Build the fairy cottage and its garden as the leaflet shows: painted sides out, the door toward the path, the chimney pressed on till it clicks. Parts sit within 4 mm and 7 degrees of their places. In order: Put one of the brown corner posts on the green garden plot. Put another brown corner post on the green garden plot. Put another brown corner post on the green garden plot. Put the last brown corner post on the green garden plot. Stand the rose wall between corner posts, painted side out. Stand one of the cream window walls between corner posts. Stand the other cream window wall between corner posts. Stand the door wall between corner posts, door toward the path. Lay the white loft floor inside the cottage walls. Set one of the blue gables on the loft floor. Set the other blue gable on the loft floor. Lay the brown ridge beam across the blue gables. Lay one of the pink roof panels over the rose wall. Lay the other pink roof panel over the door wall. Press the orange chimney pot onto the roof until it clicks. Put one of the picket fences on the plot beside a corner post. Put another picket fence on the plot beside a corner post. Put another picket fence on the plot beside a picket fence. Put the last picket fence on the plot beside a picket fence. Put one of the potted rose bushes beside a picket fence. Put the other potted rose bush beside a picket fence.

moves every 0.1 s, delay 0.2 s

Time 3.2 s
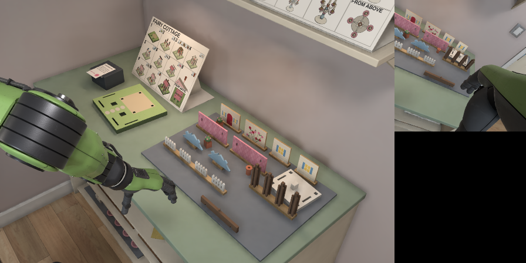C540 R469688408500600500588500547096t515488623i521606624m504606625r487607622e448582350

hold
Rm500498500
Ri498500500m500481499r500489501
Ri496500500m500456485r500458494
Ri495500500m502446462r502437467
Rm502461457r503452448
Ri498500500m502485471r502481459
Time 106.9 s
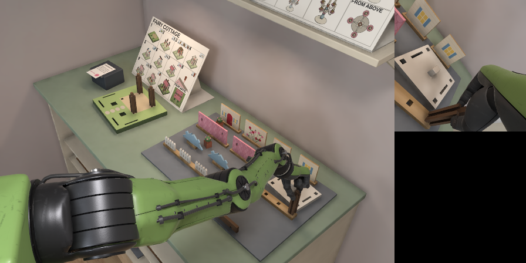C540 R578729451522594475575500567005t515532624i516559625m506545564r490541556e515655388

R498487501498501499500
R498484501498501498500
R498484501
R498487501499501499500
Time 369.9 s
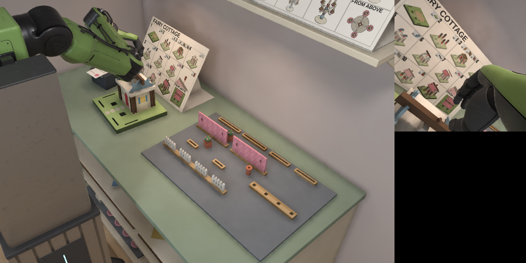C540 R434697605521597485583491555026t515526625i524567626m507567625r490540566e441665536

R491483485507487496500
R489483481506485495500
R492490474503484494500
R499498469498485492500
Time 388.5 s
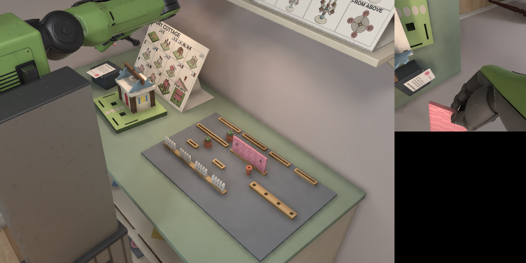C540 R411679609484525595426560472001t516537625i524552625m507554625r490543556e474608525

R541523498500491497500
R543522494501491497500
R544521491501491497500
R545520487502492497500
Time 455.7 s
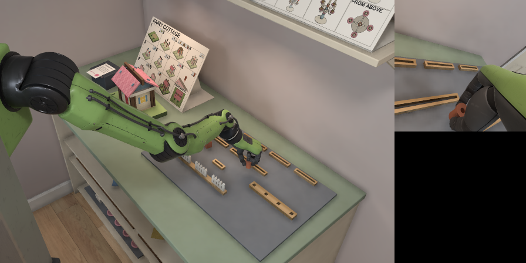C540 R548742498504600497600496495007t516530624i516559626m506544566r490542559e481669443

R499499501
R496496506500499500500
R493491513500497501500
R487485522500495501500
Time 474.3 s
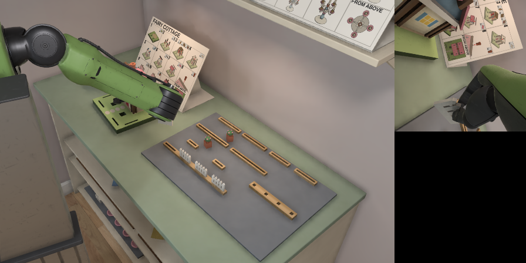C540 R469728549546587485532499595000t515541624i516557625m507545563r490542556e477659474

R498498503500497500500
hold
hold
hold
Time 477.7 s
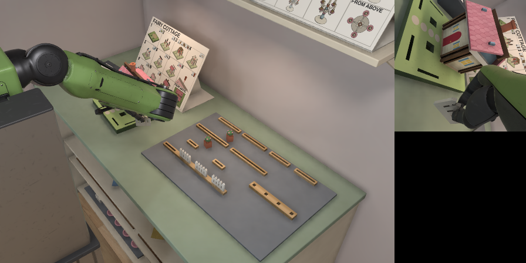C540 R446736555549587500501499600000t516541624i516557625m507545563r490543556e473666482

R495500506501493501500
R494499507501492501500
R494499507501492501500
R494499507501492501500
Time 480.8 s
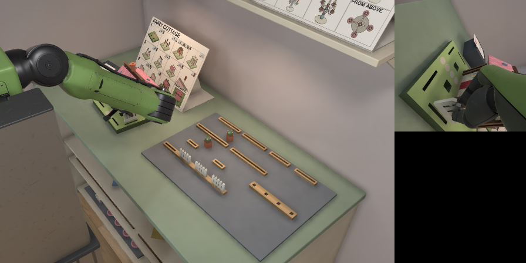C540 R432740568536588531446492584000t516541624i516557625m507545563r490543555e472668482

R500478500e501478500
R500475499e501475501
R500476499e501476501
R500480500e499481499
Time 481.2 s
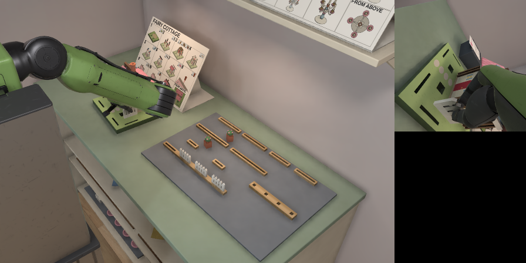C540 R432734568536588531446492584000t516541624i516557625m507545563r490543555e472663482

R500488500e497489498
hold
hold
hold
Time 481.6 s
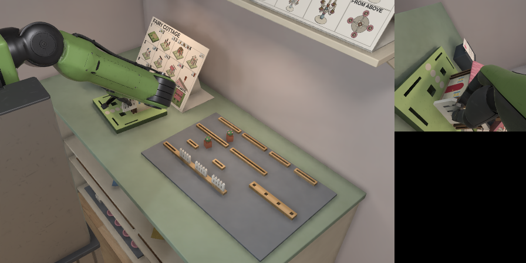C540 R432727568536588531446492584000t516541624i516557625m507545563r490543555e472655482

hold
hold
R500505500500500500500
R500511500
R499516500499500499500
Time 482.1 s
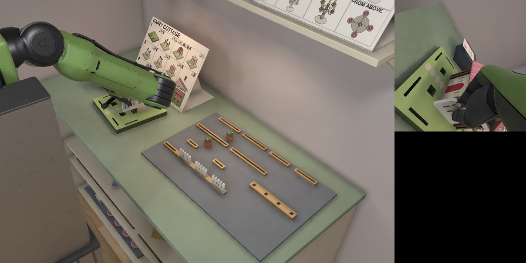C540 R432727568536588531446492584000t516541624i516557625m507545563r490543555e472655482

R500517500
R499517500499499500500
R499517500
R500515500499500499500
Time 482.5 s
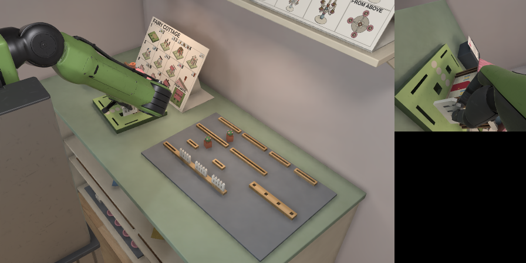C540 R432733568537588530446494584000t516541624i516557625m507545563r490543555e468660480

R500513500499500499500
R500508500
hold
R500500499
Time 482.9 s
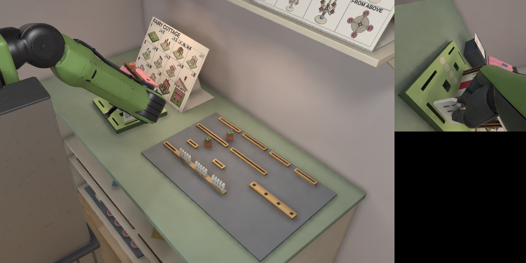C540 R432740568537588529446495584000t516541624i516557625m507545563r490543555e463665478

hold
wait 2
R500501500
R500502500
R500503500
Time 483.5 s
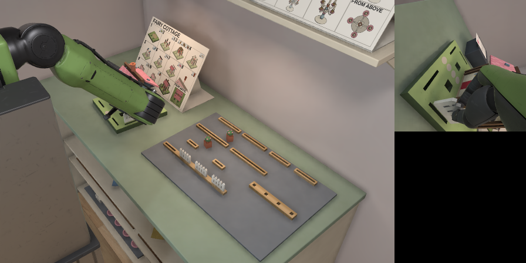C540 R432740568537588529446495584000t516541624i516557625m507545563r490543555e463666478

R499503500
R499504500
R500504500500500500500
R500504500
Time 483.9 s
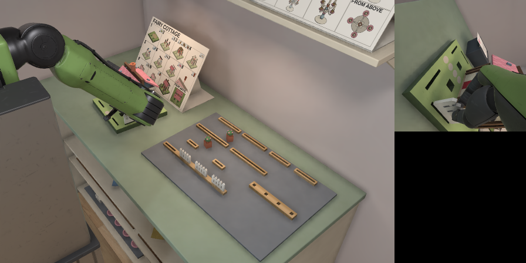C540 R432742568537588529445496584000t516541624i516557625m507545563r490543555e462667478

R500504500
R500503500
hold
hold
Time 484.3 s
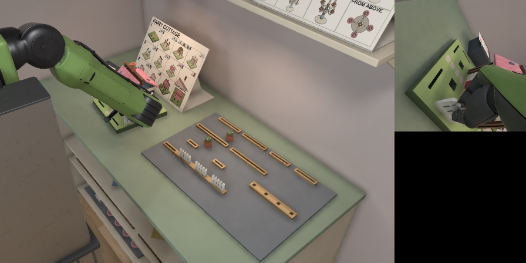C540 R432744568537589528445496584000t516541624i516557625m507545563r490543555e461668478

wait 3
R500500499
hold
hold
R500500500
hold
hold
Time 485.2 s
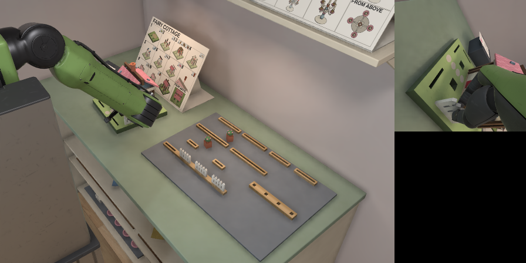C540 R432744568537589528445496584000t516541624i516557625m507545563r490543555e461668478

R500500500500500499500
R499500500
R499501500
R499503500500501500500
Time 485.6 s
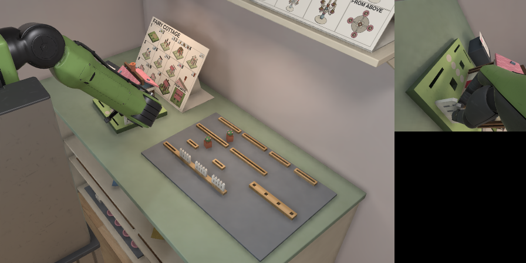C540 R432744568537588528445496584000t516541624i516557625m507545563r490543555e461668478

R500504500
R500504500500500500500
R500503500
R500503500
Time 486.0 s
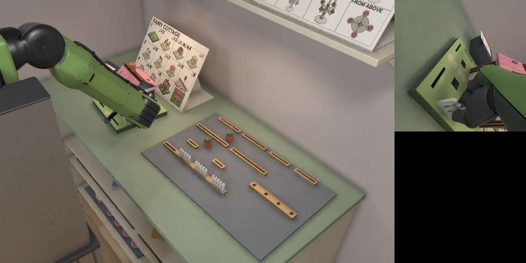C540 R432745568537589528446497584000t516541624i516557625m507545563r490543555e459669478

hold
hold
hold
R500501500t501506498i501494498
Rt501500500i500499500
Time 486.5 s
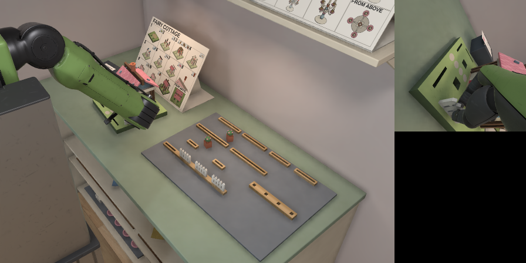C540 R432746568537589528446497584000t516541624i516557625m507545563r490543555e459669478

Rt500498500i500501500
Rt500497500i500503500
Rt500497500i500504500
Rt500492500i499507500m500500502r500499502
Ri499504500m500497504r500499505
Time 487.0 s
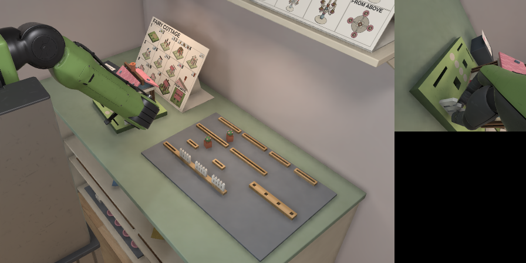C540 R432746568537589528446497584000t516538624i516559625m507545563r490543555e459670478

Rm500499505r500499505
Rm500498505r500499505
Rm500500507r500499505
R499497499r500499504
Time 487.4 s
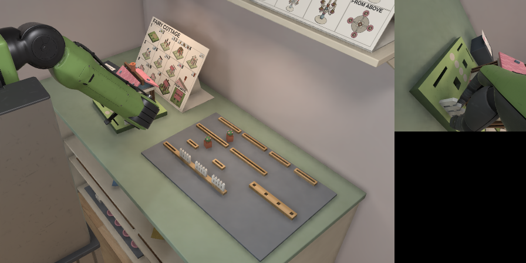C540 R432746568537589528446497584008t515531624i515564625m507543567r490542560e459670478

R498491498r500499503
R498486498m500501502
R497484498
R499485495500502500500t500496500i500503500
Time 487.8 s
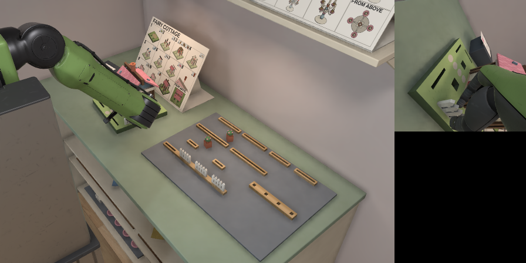C540 R431744568537589528446497584008t515530624i515564625m507543573r490540566e460669478

R503488492499505501500
R508493489498508502500
R511498487497510503500
R515500485496513503500
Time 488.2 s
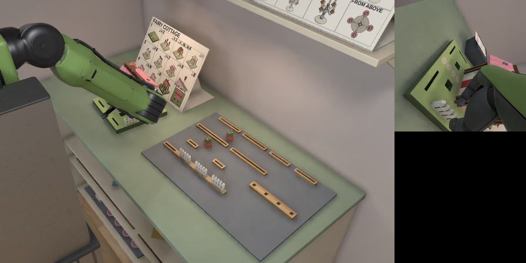C540 R432738565538589525450497586013t515527624i516566625m507544574r490540566e464665478

R517500482496516504500
R519499480497518504500
R520499479497518504500
R519498480498518504500
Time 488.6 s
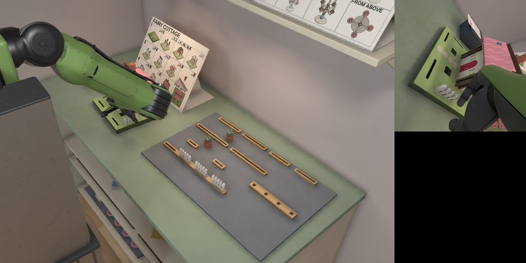C540 R438738558536592513468499595014t515526624i516567625m507544574r490540566e469660477

R518497480499518503500
R518495481500519502500
R518495481501519502500
R517494481502518502500
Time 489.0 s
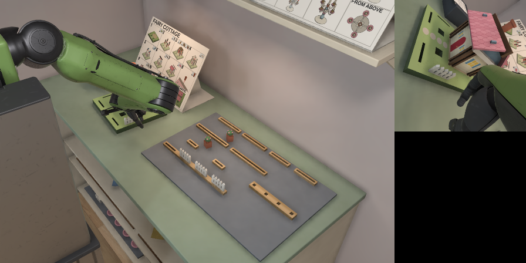C540 R447737549533594501495501600014t515526624i516567625m507544574r490540566e474654476

R516493481502518502500
R516492482503518501500
R515492483504517501500
R513492485504515501500
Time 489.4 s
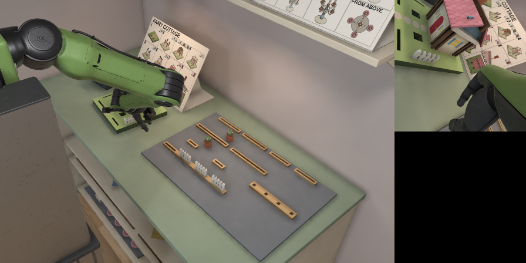C540 R454734541529595495522498598014t515526624i516567625m507544574r490540566e479648476

R511493488504513500500
R509495491503510500500
R506496493502507500500
R504497496501504500500
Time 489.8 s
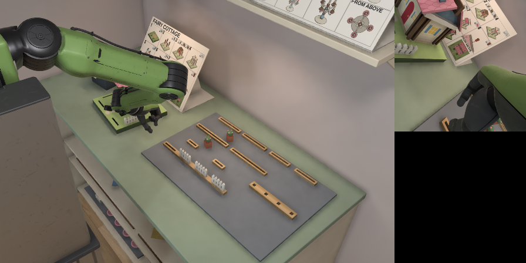C540 R459731535527596495542493590014t515526624i516567625m507544574r490540566e482642476

hold
R500500499
R499500499500500500500
hold
hold
